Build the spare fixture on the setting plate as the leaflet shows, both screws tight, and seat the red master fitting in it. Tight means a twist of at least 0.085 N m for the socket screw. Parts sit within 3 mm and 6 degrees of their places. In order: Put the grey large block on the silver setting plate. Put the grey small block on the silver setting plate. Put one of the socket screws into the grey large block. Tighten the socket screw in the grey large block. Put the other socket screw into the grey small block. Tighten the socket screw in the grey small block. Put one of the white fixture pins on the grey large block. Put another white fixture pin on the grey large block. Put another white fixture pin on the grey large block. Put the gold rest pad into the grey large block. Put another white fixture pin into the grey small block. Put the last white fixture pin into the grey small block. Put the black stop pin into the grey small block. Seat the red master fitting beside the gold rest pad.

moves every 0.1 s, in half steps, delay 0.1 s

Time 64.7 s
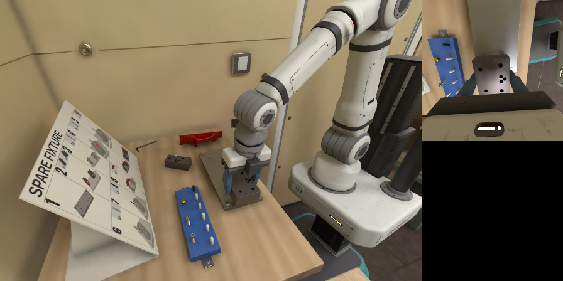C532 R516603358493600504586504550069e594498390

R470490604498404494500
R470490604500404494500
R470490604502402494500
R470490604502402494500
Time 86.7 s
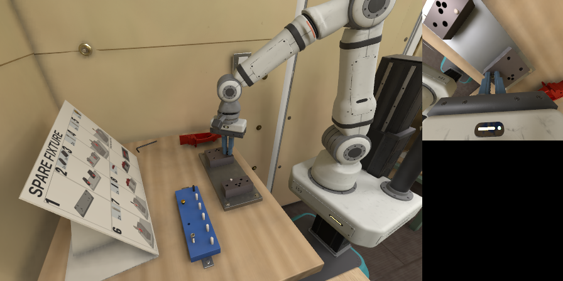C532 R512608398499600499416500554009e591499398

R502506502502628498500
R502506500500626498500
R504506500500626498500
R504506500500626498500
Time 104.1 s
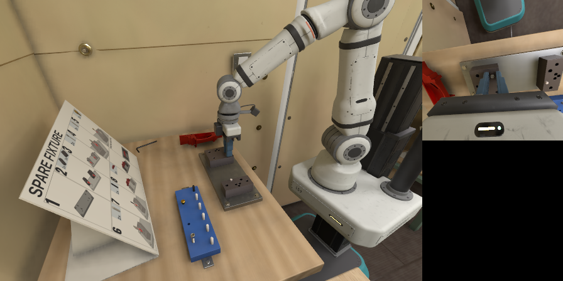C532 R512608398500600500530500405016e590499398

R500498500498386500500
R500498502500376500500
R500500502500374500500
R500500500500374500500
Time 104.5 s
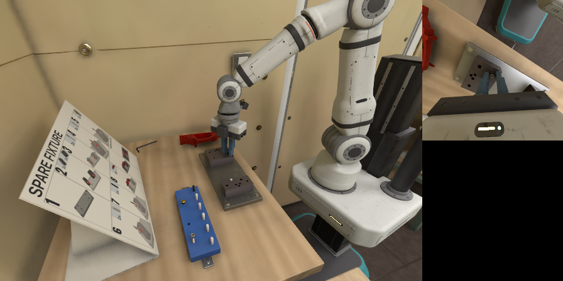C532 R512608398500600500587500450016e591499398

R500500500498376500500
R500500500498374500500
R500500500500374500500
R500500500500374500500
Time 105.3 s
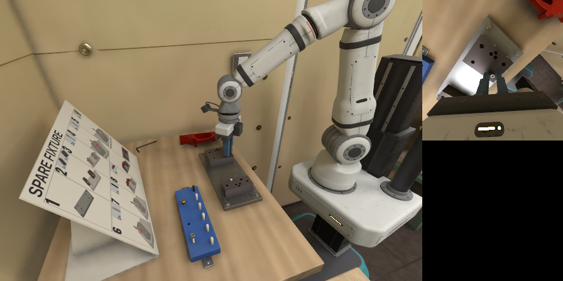C532 R512608398499600500535500594016e591499398

R500500500500374498500
R500500500500374500500
R500500500500374500500
R500498500500376500500
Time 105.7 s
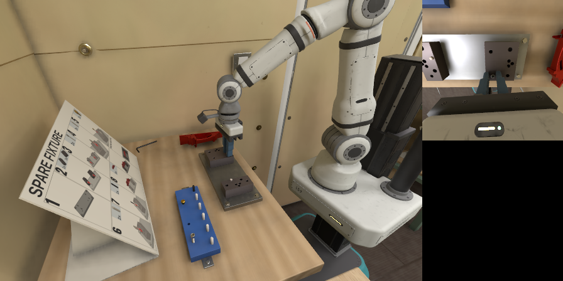C532 R512608398500600500451500587016e590499398

R500500500500376500500
R500500500498374500500
R502500500498374500500
R500498500500374500500
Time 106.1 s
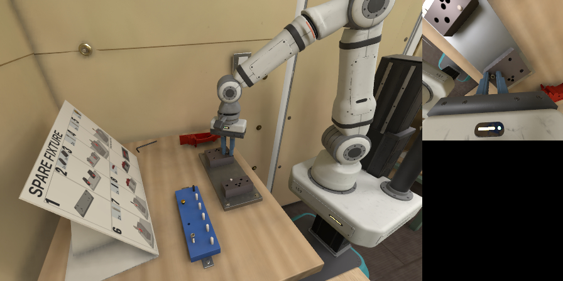C532 R512608398500600499400500508016e591499398

R500500500500374500500
R500500500500374500500
R500500500500378500500
R500500500500390500500
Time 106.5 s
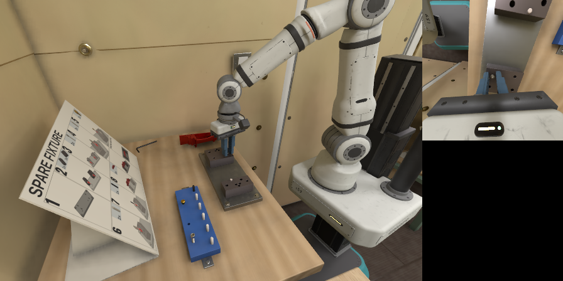C532 R512608398500600500429500429016e590499398

R500500500500408500484
R500500500498444500500
hold
R500498498500496500500
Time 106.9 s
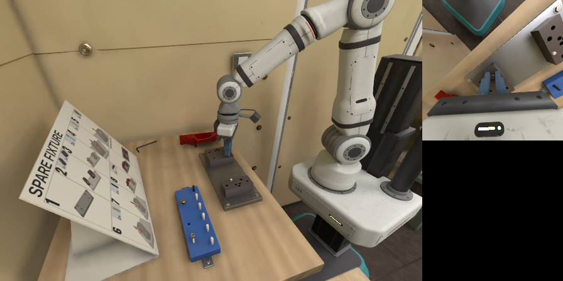C532 R512608398500600500474500403009e590499398

R500498498500506500500
R500498498500534500500
R500498498500568500500
R500498500500598500500
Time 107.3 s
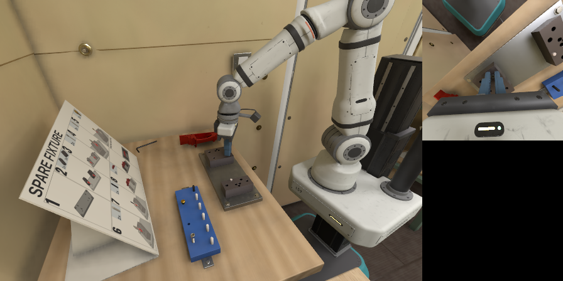C532 R512608398500600500463500407009e590499398

R500498500500616500500
R500498500500626500500
R500498500502626500500
R500498500502626500500
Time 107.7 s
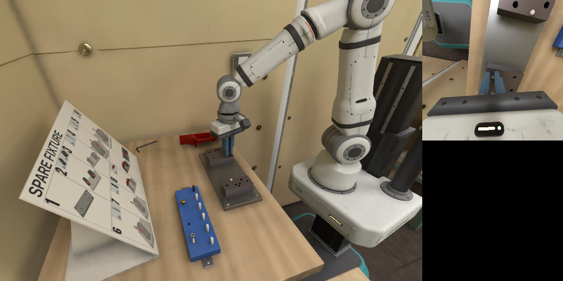C532 R512608398500600499412500452009e590499398

R500500500502626500500
R500500500500626500500
R502500500500624500500
R502500500500624500500
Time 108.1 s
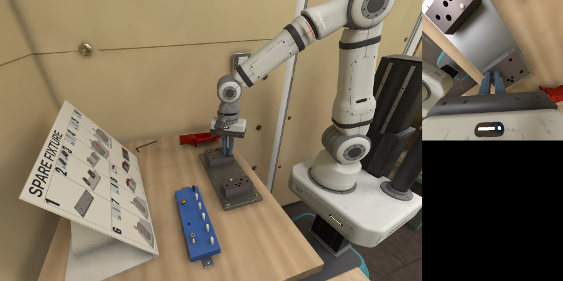C532 R512608398500600500411500546009e590499398

R502500500500626500500
R502500500500626500500
R502500500500626500500
R502500500500626498500
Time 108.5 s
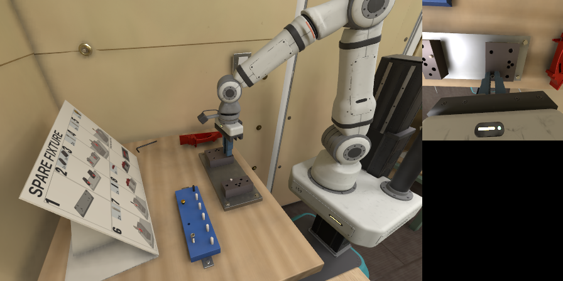C532 R512608398499600500467500594009e591499398

R502500500500626498500
R502500498500626498500
R502500498500626500500
R502500498500624500500
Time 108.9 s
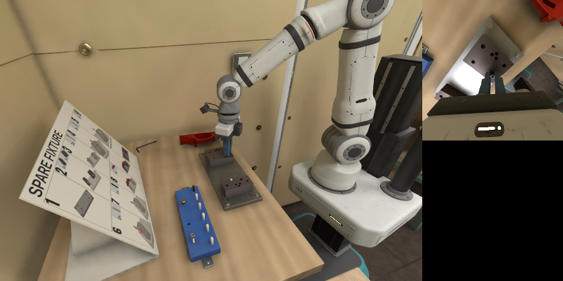C532 R512608399500600500560500580009e590499398

R502500498500624500500
R502500498500626500500
R502500498500626500500
R502500498500626500500
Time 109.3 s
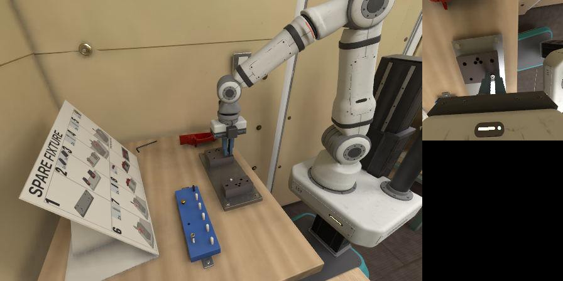C532 R512608399500600500599500517009e590499398

R502500498500626500500
R502500498500626500500
R500500498500622500500
R500500498500610500500
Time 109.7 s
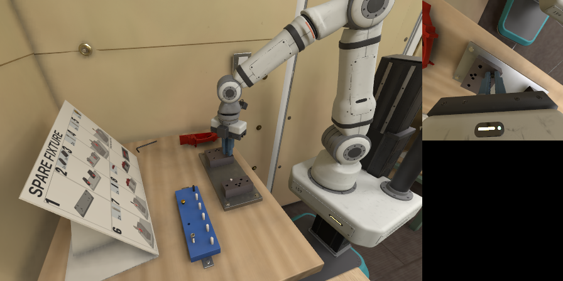C532 R512608399500600500569500428009e590499398

R500500498500592500500
R500500498500556500500
R500500498500524500500
hold
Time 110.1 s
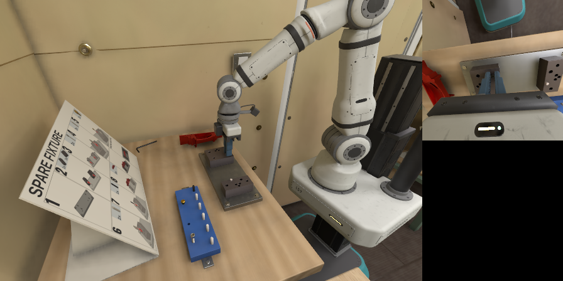C532 R512608398500600500523500403009e590499398

hold
R500500498500498500510
R500500498500498500507
hold
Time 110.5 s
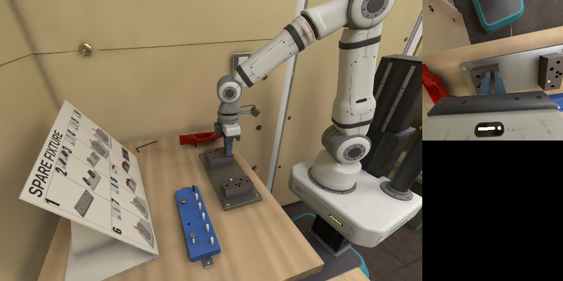C532 R512608398500600500522500402009e590499398

hold
R500500500500494500500
R500500500500466500500
R500498500500432500500
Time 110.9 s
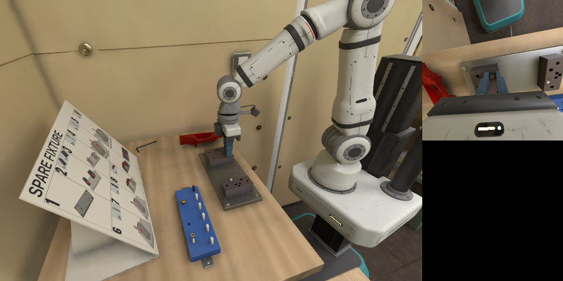C532 R512608398500600500525500403016e590499398

R500498500500402500500
R500500500498384500500
R500500500498376500500
R500500502500374500500
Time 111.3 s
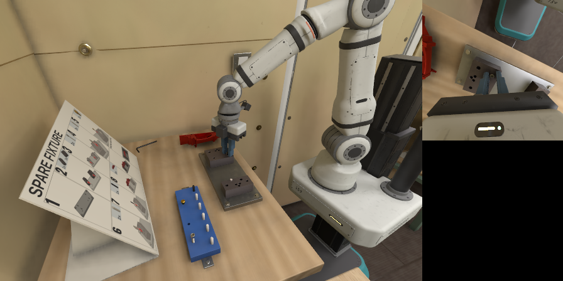C532 R512608398500600500587500451016e590499398

R500500502500376500500
R500500500500376500500
R500500500500374500500
R500498500500374500500
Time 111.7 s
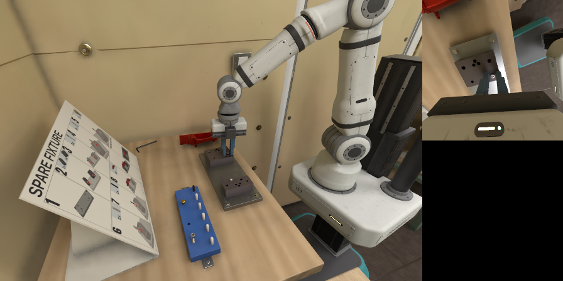C532 R512608398500600500597500524016e590499398

R500500500500374498500
R500500500500374498500
R500500500498374500500
R500498500498376500500
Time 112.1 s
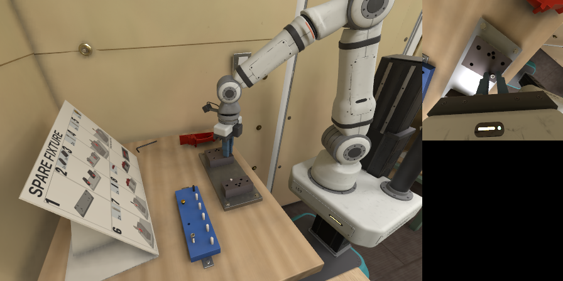C532 R512608398500600500534500594016e590499398

R500500500500376500500
R500500500500374500500
R500500500500374500500
R500500500500374500500
